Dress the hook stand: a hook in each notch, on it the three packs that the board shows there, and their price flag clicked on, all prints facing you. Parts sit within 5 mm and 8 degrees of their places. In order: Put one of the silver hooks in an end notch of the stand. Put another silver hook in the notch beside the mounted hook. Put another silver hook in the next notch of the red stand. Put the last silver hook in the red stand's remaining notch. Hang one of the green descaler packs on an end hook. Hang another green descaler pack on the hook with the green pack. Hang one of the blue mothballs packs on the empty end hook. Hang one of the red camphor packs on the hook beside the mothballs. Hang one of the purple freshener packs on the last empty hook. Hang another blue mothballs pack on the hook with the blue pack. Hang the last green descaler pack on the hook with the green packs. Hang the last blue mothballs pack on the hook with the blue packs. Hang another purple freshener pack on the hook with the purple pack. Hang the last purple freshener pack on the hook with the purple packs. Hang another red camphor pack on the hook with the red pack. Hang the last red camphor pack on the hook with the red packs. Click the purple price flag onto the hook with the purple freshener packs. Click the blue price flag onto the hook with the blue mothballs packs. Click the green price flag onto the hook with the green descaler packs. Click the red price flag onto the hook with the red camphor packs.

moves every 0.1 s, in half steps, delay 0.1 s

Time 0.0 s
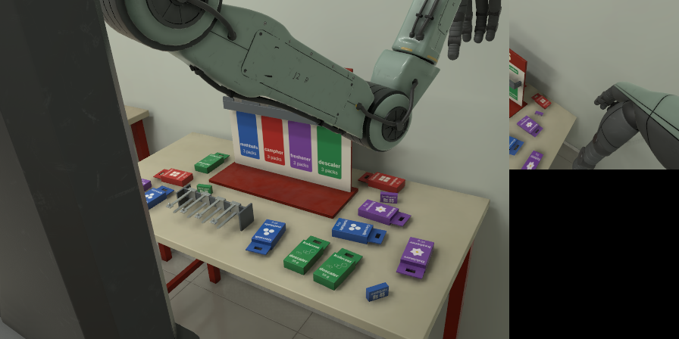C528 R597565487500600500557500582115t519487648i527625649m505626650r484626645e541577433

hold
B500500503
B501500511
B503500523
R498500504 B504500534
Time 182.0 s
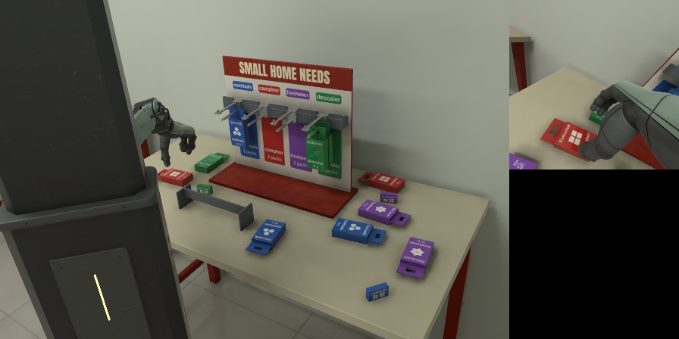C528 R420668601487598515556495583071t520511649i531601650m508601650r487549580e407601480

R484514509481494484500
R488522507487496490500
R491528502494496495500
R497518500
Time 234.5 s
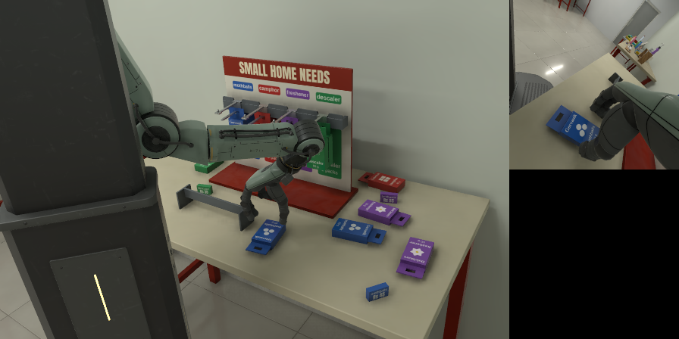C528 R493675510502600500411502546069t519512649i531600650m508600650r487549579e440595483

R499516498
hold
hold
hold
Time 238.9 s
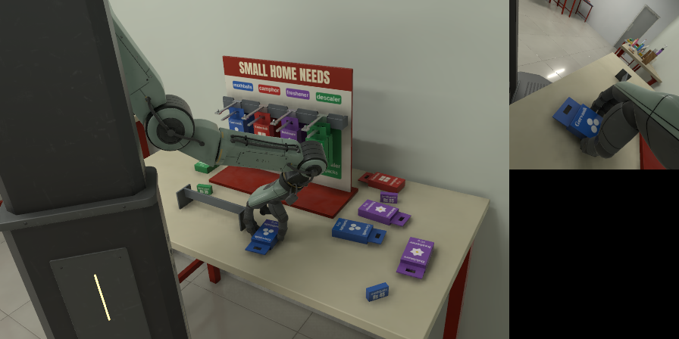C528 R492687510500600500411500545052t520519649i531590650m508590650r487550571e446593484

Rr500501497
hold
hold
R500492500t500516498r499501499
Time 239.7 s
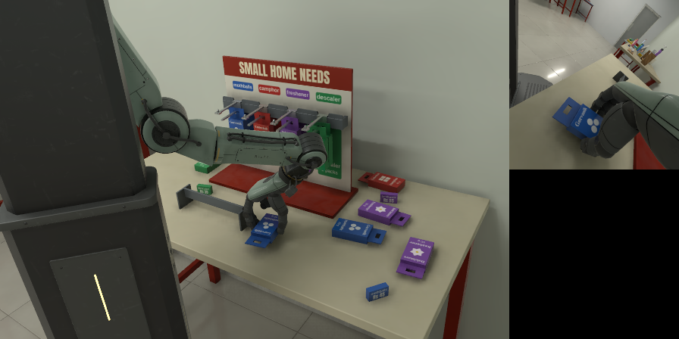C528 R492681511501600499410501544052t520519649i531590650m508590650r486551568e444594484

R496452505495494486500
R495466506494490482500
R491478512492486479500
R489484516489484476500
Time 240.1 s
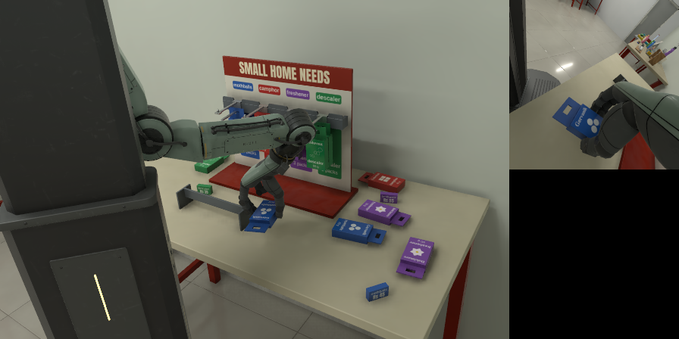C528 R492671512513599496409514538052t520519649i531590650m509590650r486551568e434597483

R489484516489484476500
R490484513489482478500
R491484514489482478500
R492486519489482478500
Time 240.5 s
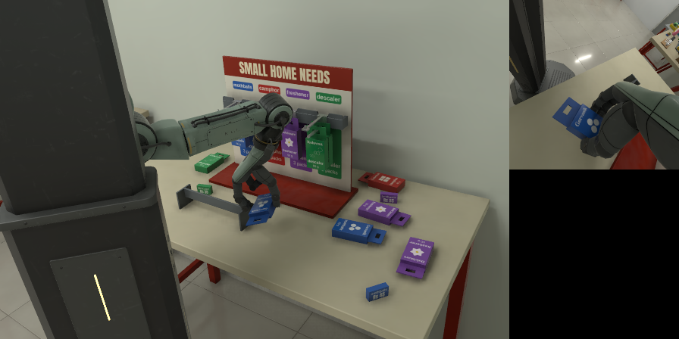C528 R490667515532594490409533524052t519519649i531590650m509590650r486551568e424599483

R488486521489480478500
R487486520487480480500
R487484520487480480500
R486486521487480480500
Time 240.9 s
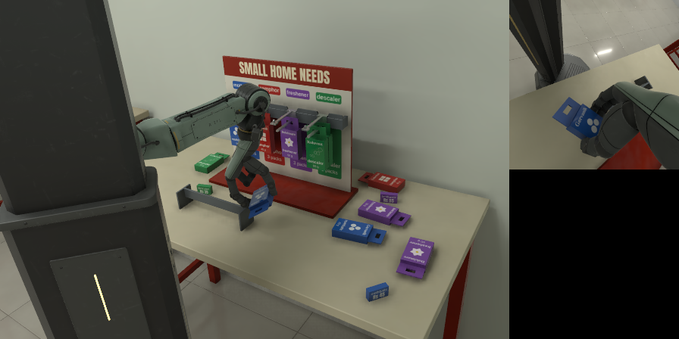C528 R489664520548587488413549506052t519519649i531590650m509590650r486551568e417600482

R486488521488480481500
R484490522488478481500
R484494522487478482500
R484494522487478482500
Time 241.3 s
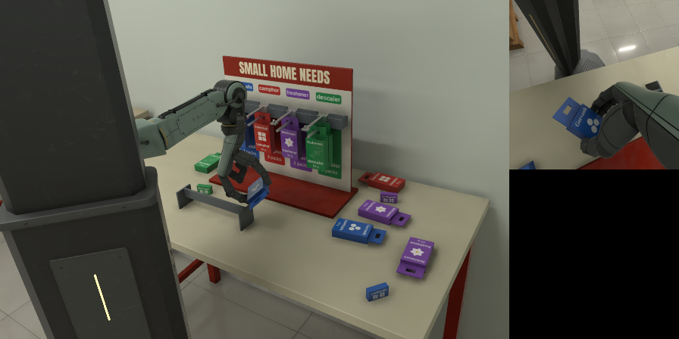C528 R486661524563577489422562487052t519519649i531590650m509590650r486551568e412601481

R482494523488478484500
R481494522488476484500
R483494520488476484500
R484496522488478484500
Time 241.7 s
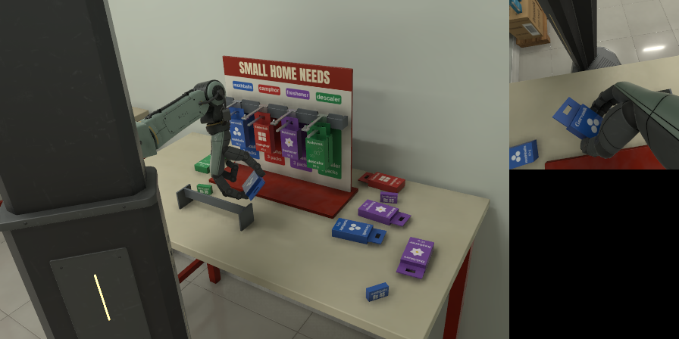C528 R483659530574567494435569467052t519519649i531590650m509590650r486551568e409601479

R484498522488478484500
R482500523488476484500
R481500524488476484500
R482498523488476484500
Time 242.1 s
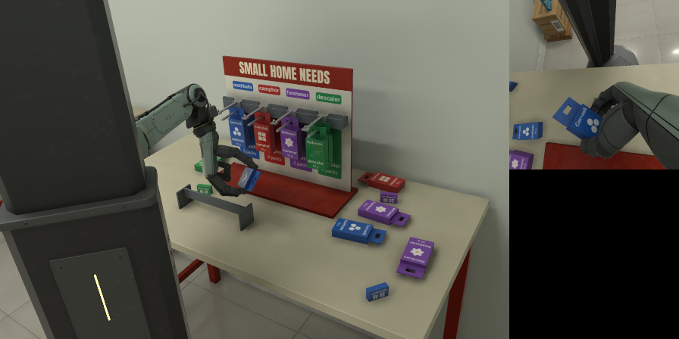C528 R479658535582557502451572450052t519519649i531590650m509590650r486551568e407601477

R483498520488476484500
R481500522488476484500
R481500522488478484500
R483500520487478482500
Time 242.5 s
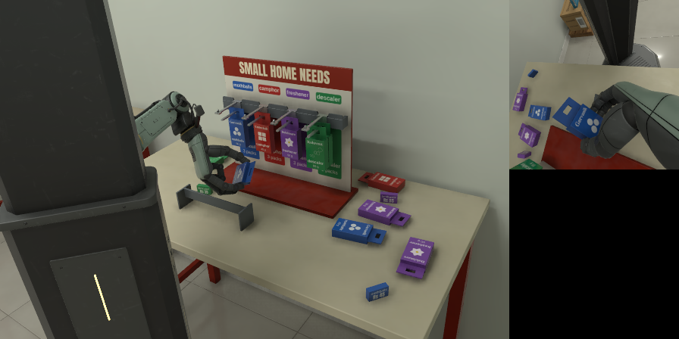C528 R475658541588547512471571436052t519519649i531590650m509590650r486551568e407601476

R484498519487476482500
R484496519490476483500
R484496519490476483500
R484498519490478483500
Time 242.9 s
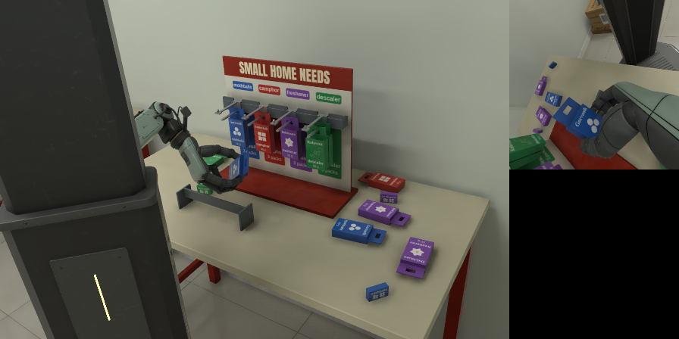C528 R472657546590536524493567426052t519519649i531590650m509590650r486551568e406601475

R484498522488478481500
R485498524488478481500
R486498521488478481500
R486496521488476481500
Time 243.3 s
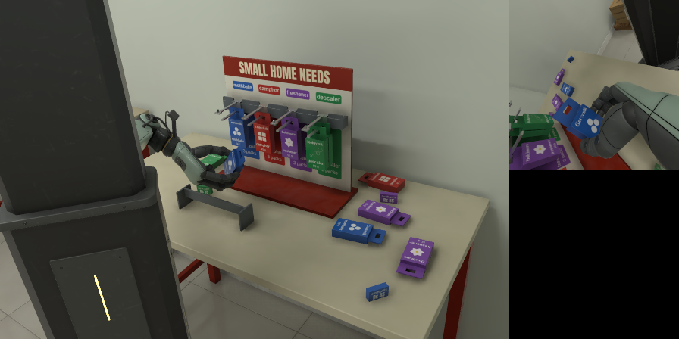C528 R469656551589526537516559421052t519519649i531590650m509590650r486551568e406601475

R486496521488476481500
R487496520490478480500
R487496522490478480500
R485496524488478481500
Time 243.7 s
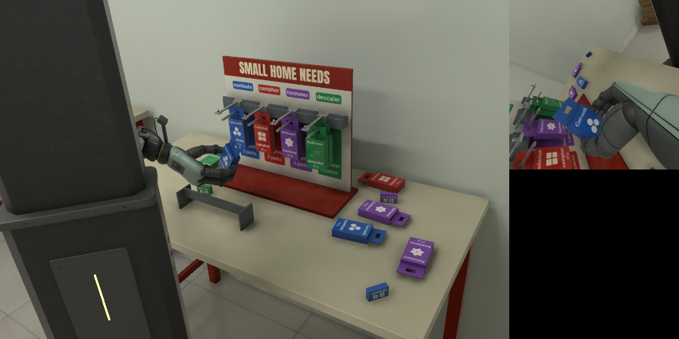C528 R465654557585516551538548421052t519519649i531590650m509590650r486551568e407601475

R487496522490480480500
R487494522490480480500
R484492522490478480500
R484494522490478480500
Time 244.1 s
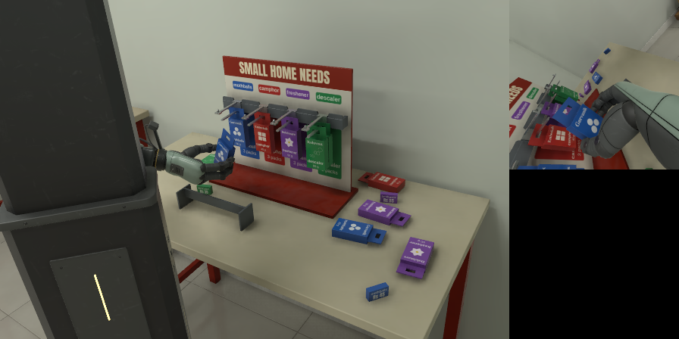C528 R462653563577509563557534425052t519519649i531590650m509590650r486551568e406601476

R487496522489480478500
R486494525489480478500
R483492528490480480500
R484494529490480480500t502516498i500493499m499491498
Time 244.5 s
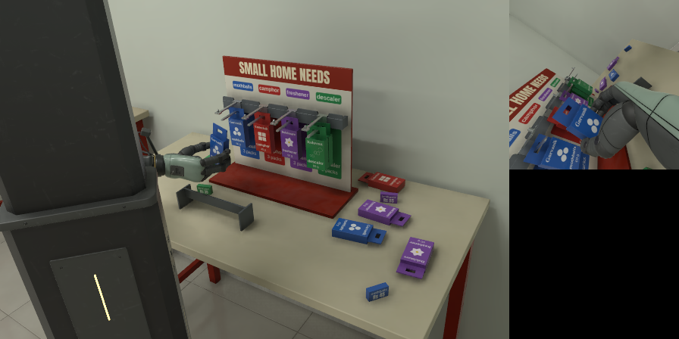C528 R458651569567503574572517433052t519519649i531590650m509590650r486551568e406601477

R490496533490480480500
R500496533494486485500
R510498530497494492500
R510500520
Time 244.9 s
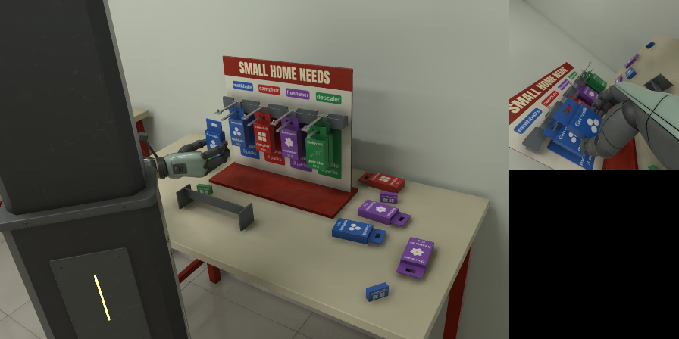C528 R457650576558500581581503442052t520519649i531590650m508590650r486551568e406601480

R503500508500498500500
hold
R502498499500500500500
hold
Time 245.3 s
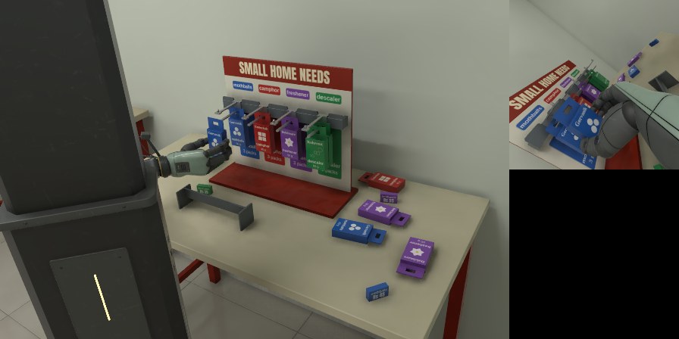C528 R457650578557499582582503443052t520519649i531590650m508590650r486551568e406601482

R500500500
hold
hold
hold
hold
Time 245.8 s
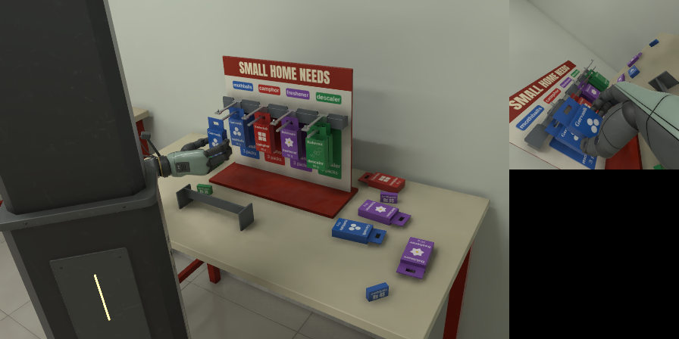C528 R458650578558500582582502442052t520519649i531590650m508590650r486551568e406601482

R501498502
R505498506499500498500
R506498508
R506498508499502498500
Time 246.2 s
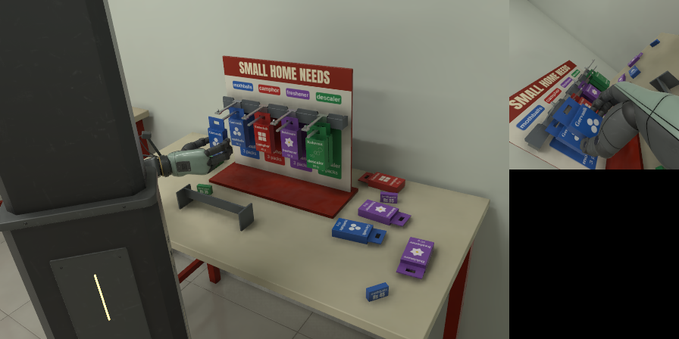C528 R458650579558500582582502442052t520519649i531590650m508590650r486551568e406601483

R504498509
R504498509
R506500508
R506500508
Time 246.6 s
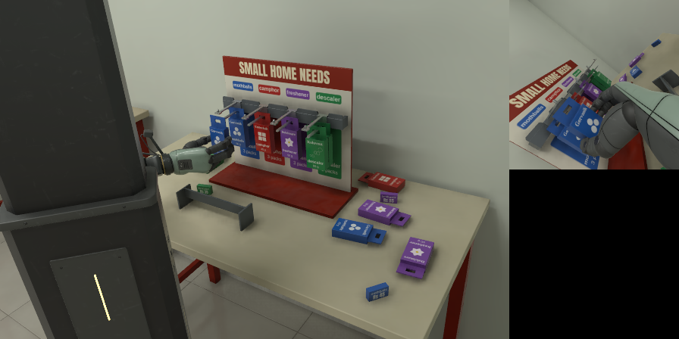C528 R459650581558500581581501442052t520519649i531590650m508590650r486551568e406601485

R506500508
R507498510
R507498510
R506500511
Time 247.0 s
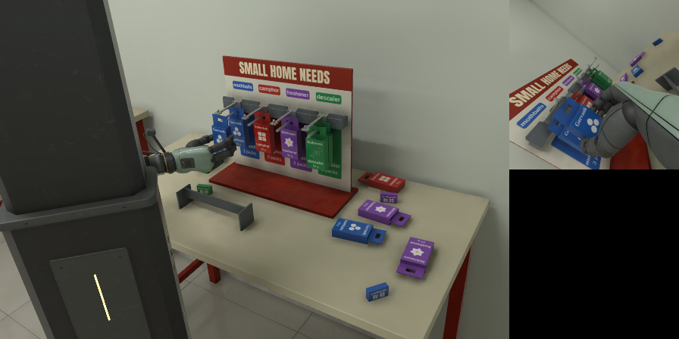C528 R461650583558500581581501442052t520519649i531590650m508590650r486551568e406600487

R506500511
R507500510
R507502510
R506500511
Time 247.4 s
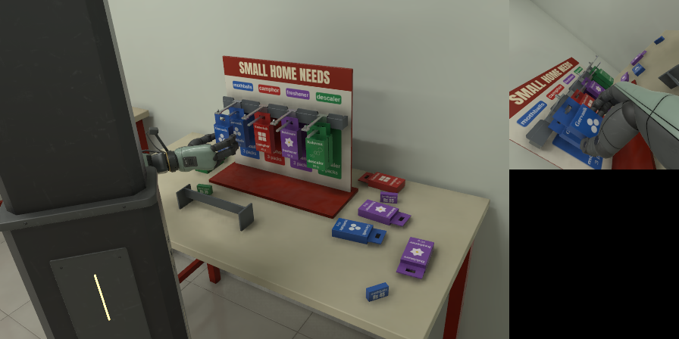C528 R463650585558500581581501442052t520519649i531590650m508590650r486551568e406600490

R504500509
R506500508
R509500508
R507500510
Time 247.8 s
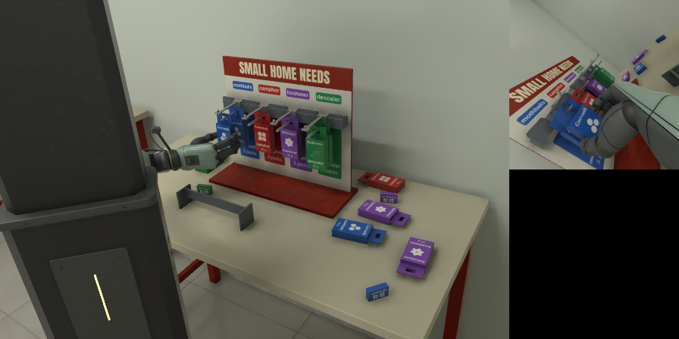C528 R464650587558500581581501442052t520519649i531590650m508590650r486551568e406600493

R506500508
R506498508
R506498508t500516498
R507500510
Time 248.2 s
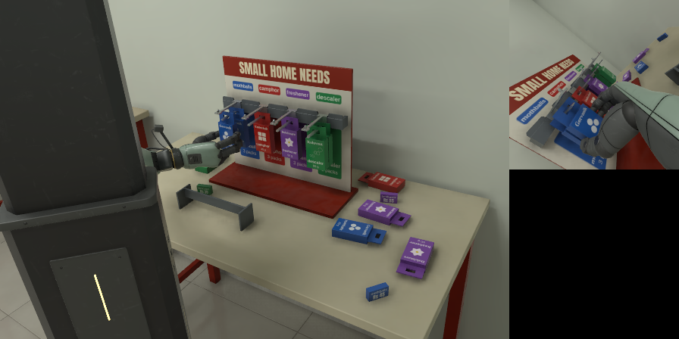C528 R466650589558500581581501442052t520519649i531590650m508590650r486551568e407599495

R507500510
R507500510
R506500508
R506500508
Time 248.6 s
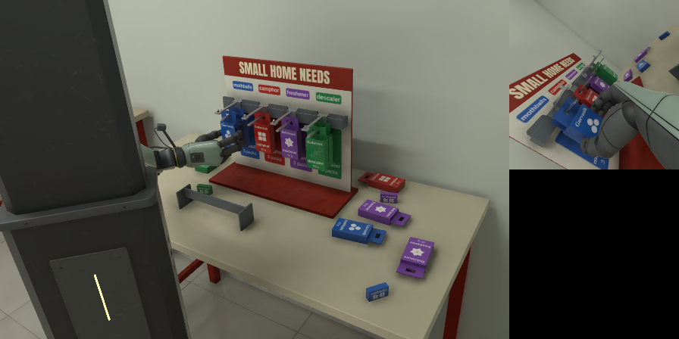C528 R467650591558499581581501442052t519519649i531590650m508590650r486551568e407599497

R506500508
R506500511
R503502508
R500504503
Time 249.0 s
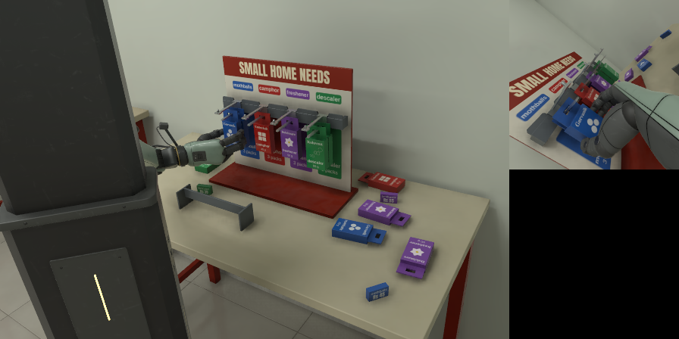C528 R468650593558499581581501442052t519519649i531590650m508590650r486551568e407598500

hold
hold
R500500500
hold
hold
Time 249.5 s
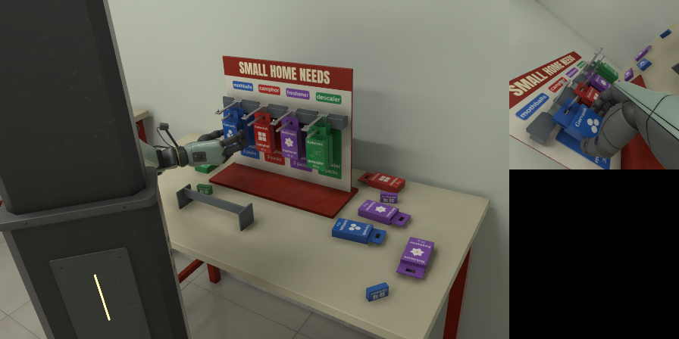C528 R468651593558500581581501442052t519519649i531590650m508590650r486551568e408598501

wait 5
Rt501509499i500496500m500495499
Rt500501500i500499500m500499500
Rt500499500i500501500m500501500
hold
Rt501500500i500501500m500501500
Rt500499500i500501500m500501500
Rt500496500i500504500m500505500
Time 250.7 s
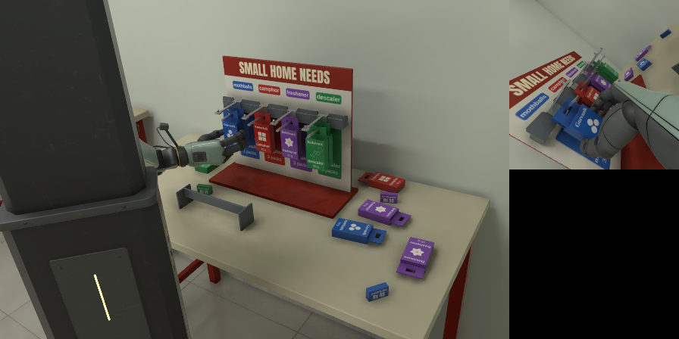C528 R468651593558500581581501442056t519516649i531592650m508592650r486551568e408598501

Rt500494500i500507500m500508500r500498505
Rt500496500r501499506
Rt501500500r501499506
Rm500500499r500499506
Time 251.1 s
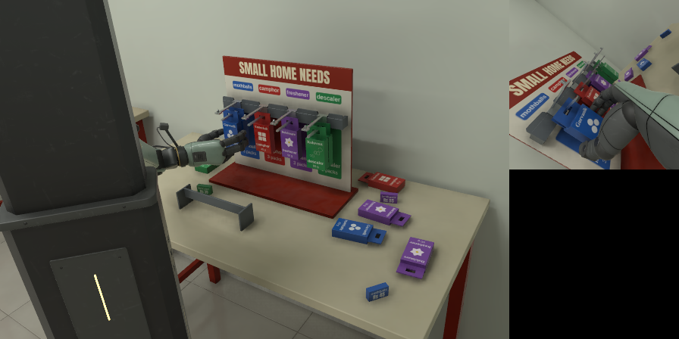C528 R468651593558500581581501442068t519511649i531598650m508599650r486550573e408598501

Rr500499506
Rr500499504
hold
hold
R488502484t500499500i500502500m500502500
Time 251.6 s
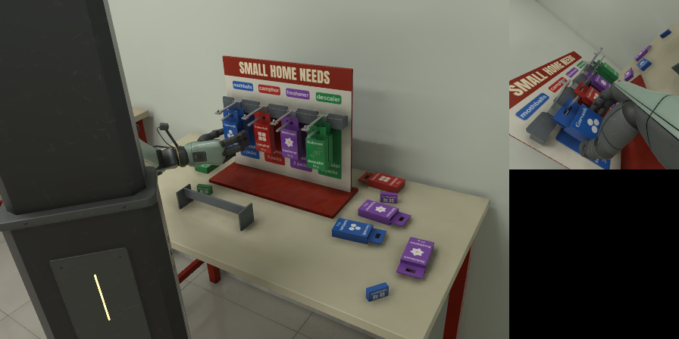C528 R468651593558500581581501442067t520513649i531599650m508599649r487549579e408598501

R475502466
R465502449501500502500
R458500444502500503500t500499500
R464502452506498508500
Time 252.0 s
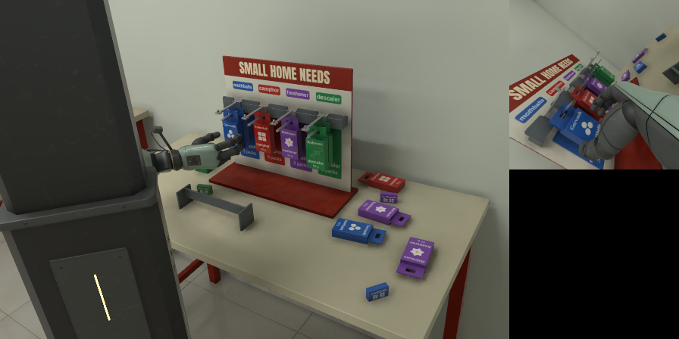C528 R463651587558500581581502442069t520512649i531600650m508601649r487548579e406600493

R475502466510498513500
R485502486513498520500
R490502500515496524500
R494502505516496525500
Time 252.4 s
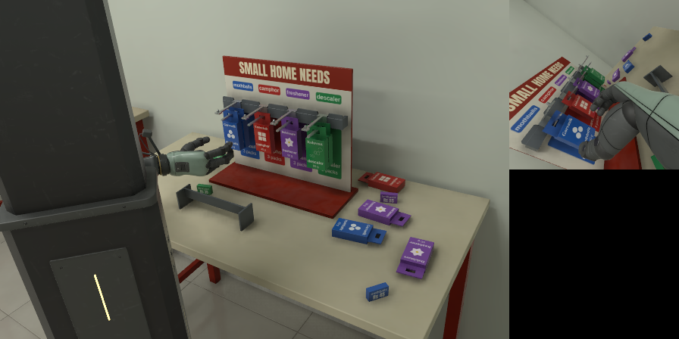C528 R457652579557501582581514443070t520512649i531600650m508601649r487548579e406601481

R495504506518498527500
R495504506518498527500
R495504506518498527500
R496504508518498527500
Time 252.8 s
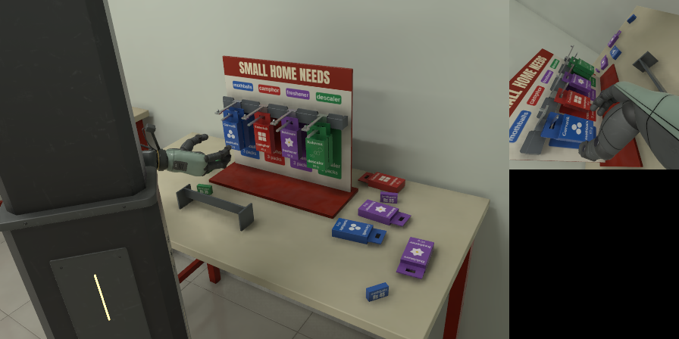C528 R456652581556501583577538448070t520512649i531600650m508601649r487548579e406601476

R497504510518498527500
R496502508516498528500
R496502508516498528500
R496502508518498527500
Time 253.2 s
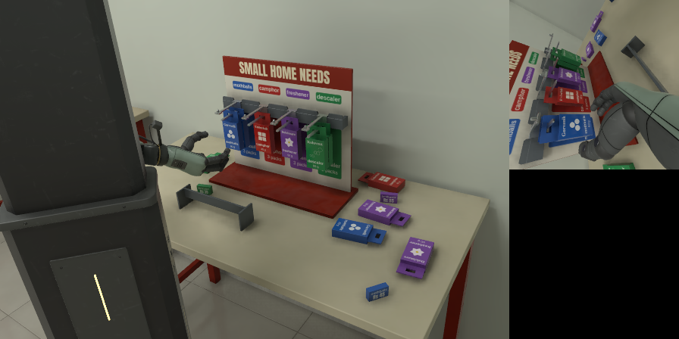C528 R454653583554501584565563457070t520512649i531600650m508601649r487548579e407601471

R496502508518500527500
R496502508518500527500
R495502506518500527500
R495502506518500527500
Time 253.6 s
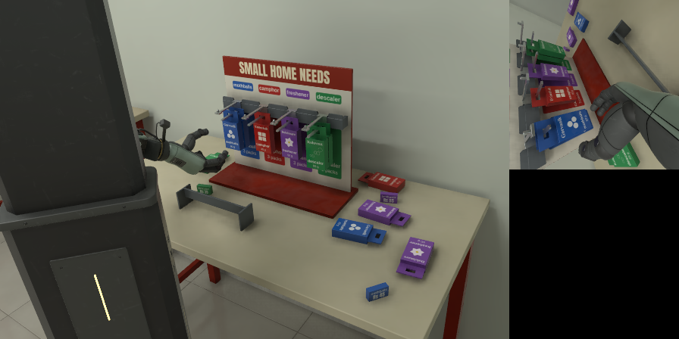C528 R454654585554500584552578466070t520512649i531600650m508601649r487548579e407601469

R495502506518502527500
R494504509519502528500
R494504509518500527500
R496502508518502527500
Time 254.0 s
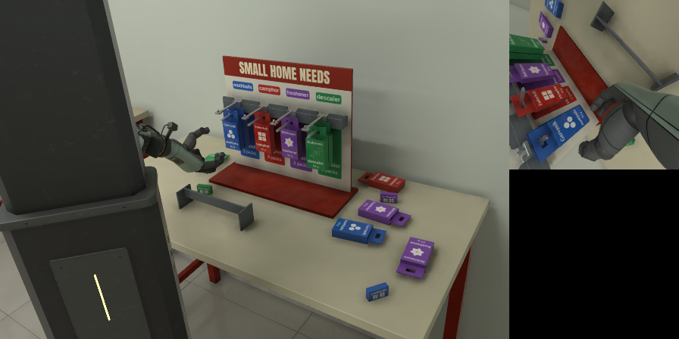C528 R453654586555500583533592478070t520512649i531600650m508601649r487548579e406601466

R495502506518502527500
R494502509519502526500
R494502509519504526500
R494502509518504527500
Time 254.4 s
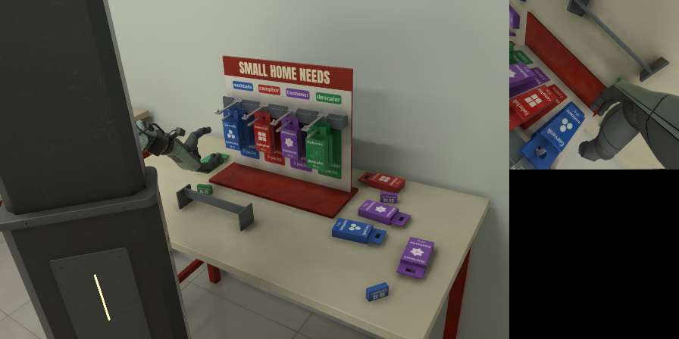C528 R451655588557499582513599492070t520512649i531600650m508601649r487548579e406600464

R493502510518502527500
R494500509519504526500
R493500508519504526500
R493502508519504526500
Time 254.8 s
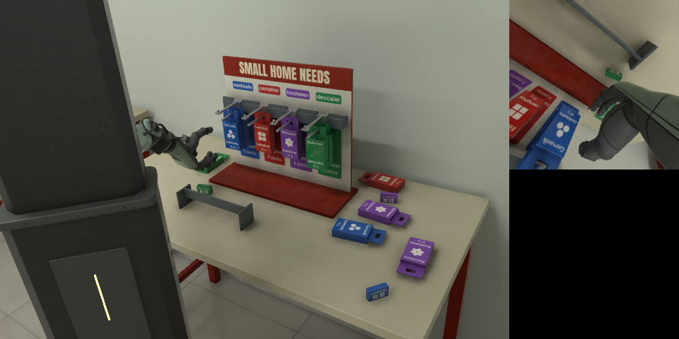C528 R450655590560499580493600506070t520512649i531600650m508601649r487548579e405600463

R493504508519504526500
R492502506518506527500
R494500505518506527500
R493498508519506526500
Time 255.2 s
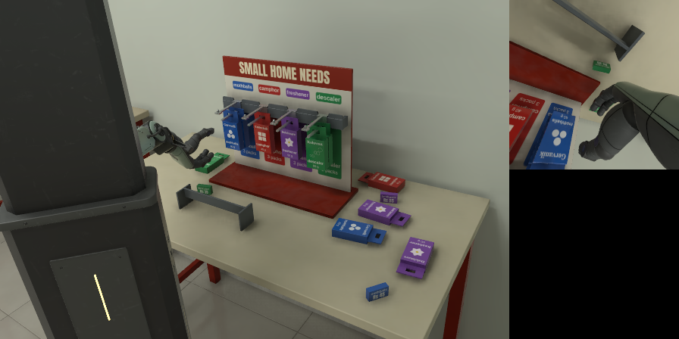C528 R449655592564500577474594521070t520512649i531600650m508601649r487548579e404600463

R494500509518506524500
R494500509518506524500
R494498509519506526500
R496498508519506526500
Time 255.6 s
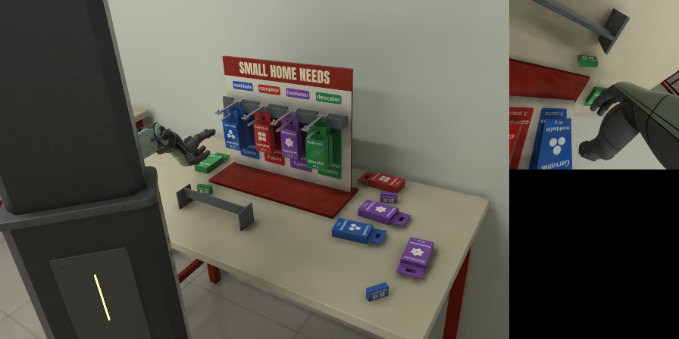C528 R448655593567502574458583536070t520512649i531600650m508601649r487548579e404600462

R495498506521506524500
R493498508519506526500
R493498508519508526500
R493496508518508524500
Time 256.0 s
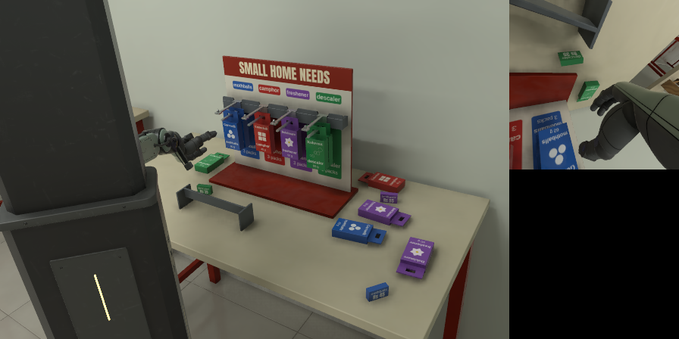C528 R447655595570505571445566551070t520512649i531600650m508601649r487548579e403600462

R493496508518506524500
R493496508519508526500
R492496509519508526500
R490496510519508526500
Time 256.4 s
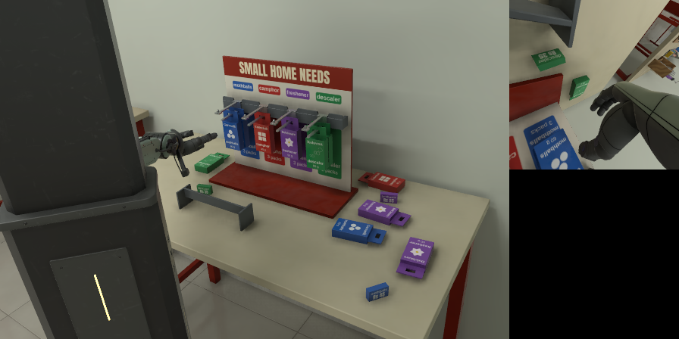C528 R446654596574509567437546563070t520512649i531600650m508601649r487548579e404600463

R493496510520508527500
R494496509520510527500
R494496509519510526500
R493494508518510524500
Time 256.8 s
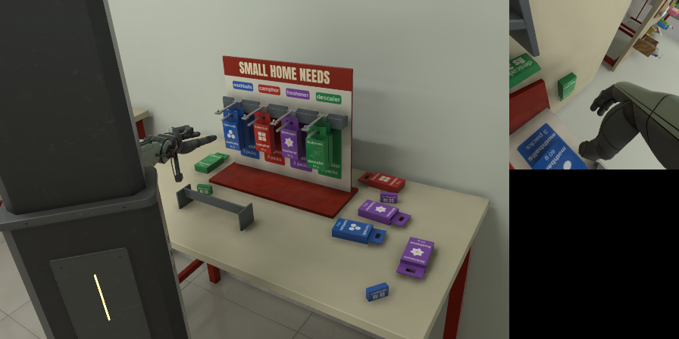C528 R445654598576514563435522573070t520512649i531600650m508601649r487548579e404600464

R494492509518510524500
R493494510519510526500
R493494510519510526500
R494496509518510524500
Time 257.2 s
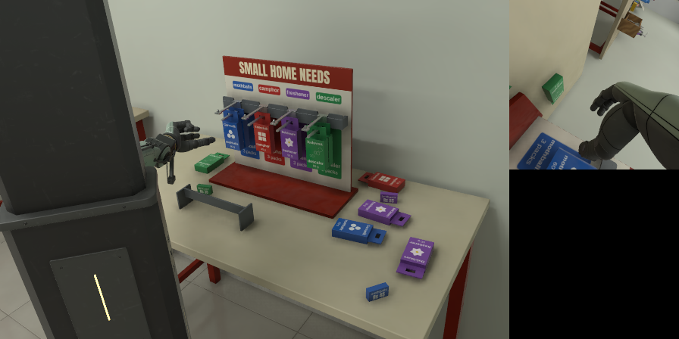C528 R444653600578521560439498580070t520512649i531600650m508601649r487548579e405601466

R496494508518510524500
R496492508518510524500
R496494511518510524500
R494494512518512524500
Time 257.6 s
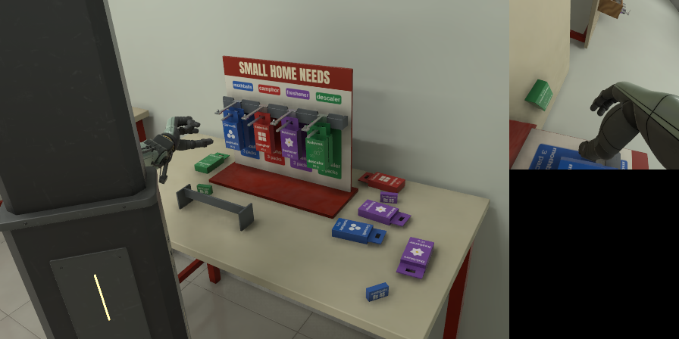C528 R443652602578527557449476582070t520512649i531600650m508601649r487548579e406601468

R496494511518512524500
R496492511518512524500
R496490511516512525500
R496492511516512525500
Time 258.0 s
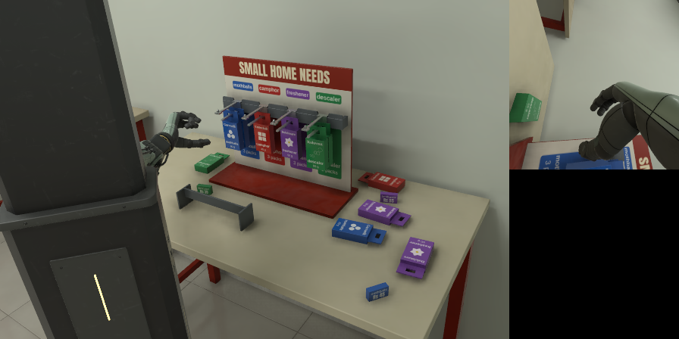C528 R442651604577534554463455581070t520512649i531600650m508601649r487548579e406601472

R496492511516514525500
R496490511516514525500
R498490511515514524500
R498492511515516524500
